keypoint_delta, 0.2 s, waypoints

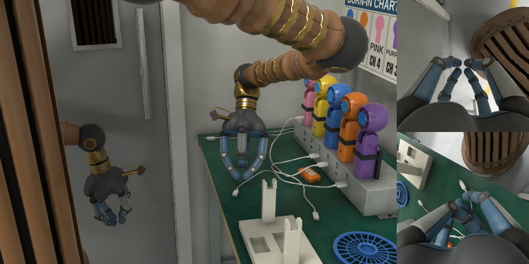R 100 543 1012, -12 81 -57, 17 58 79, 0, tips 0 34 115, 12 0 179, -1 -8 139, -12 0 179. L -275 716 1074, 13 99 9, 82 -6 -57, 16, tips 0 18 179, 18 0 178, 0 -18 179, -17 0 178. Base. Camera 1386, -1 38 93, 100 4 0

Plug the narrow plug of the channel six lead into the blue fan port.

R512502495472500507478500506t500500506i500500500m499494490r500500500 L500500500497501503504501498t500500500i500500500m500500500r500500500 B500500500
